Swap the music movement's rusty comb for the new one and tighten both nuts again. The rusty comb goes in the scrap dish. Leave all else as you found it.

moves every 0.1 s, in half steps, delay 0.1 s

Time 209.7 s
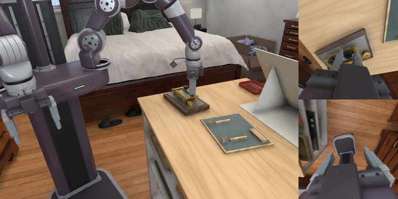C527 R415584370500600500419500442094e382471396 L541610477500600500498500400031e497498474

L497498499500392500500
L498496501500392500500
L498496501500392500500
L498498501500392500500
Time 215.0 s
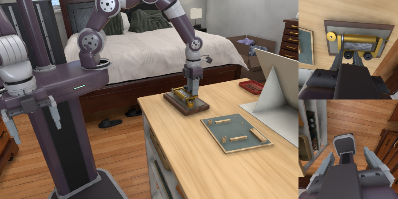C527 R415584370500600500419500442094e382471396 L541611477500600500472500596033e497499474

hold
hold
L498480501
L496464501500500500540
L486454500500500500540
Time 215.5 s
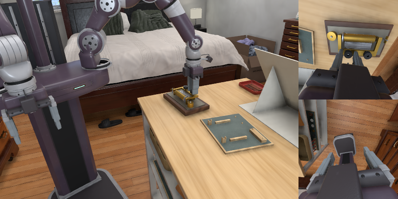C527 R415584370500600500419500442094e382471396 L541608477500600500472500596033e497498474

L471448500500500500540
L451438499500500500510
L431430498
L418430497
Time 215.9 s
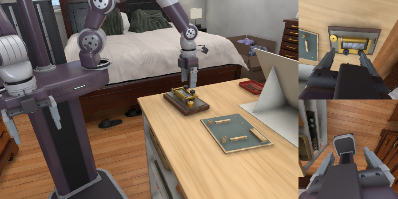C527 R415584370500600500419500442094e382471396 L532596476501600500472500596079e486485473

L417434495
L425448495
L436462495
L455482497
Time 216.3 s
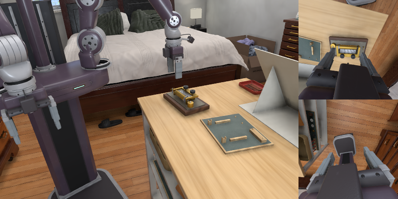C527 R415584370500600500419500442094e382471396 L518585476501600500472500596079e473477473

L470496498
L484502498
hold
hold
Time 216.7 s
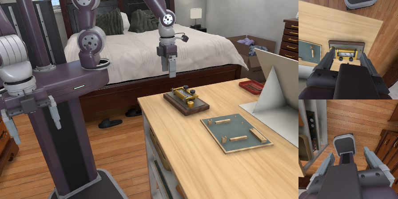C527 R415584370500600500419500442094e382471396 L513584475500600500472500596079e468474472

L498498501
hold
hold
hold
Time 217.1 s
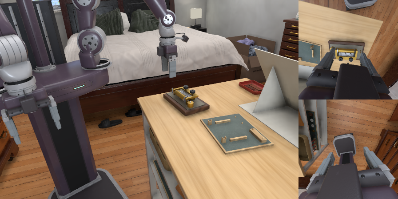C527 R415584370500600500419500442094e382471396 L513584475500600500472500596079e468474472

hold
hold
hold
hold
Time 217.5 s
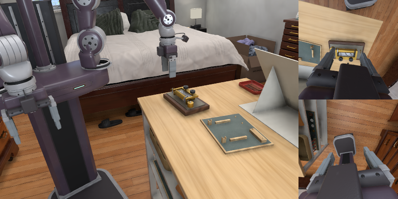C527 R415584370500600500419500442094e382471396 L513584475500600500472500596079e468474472

done
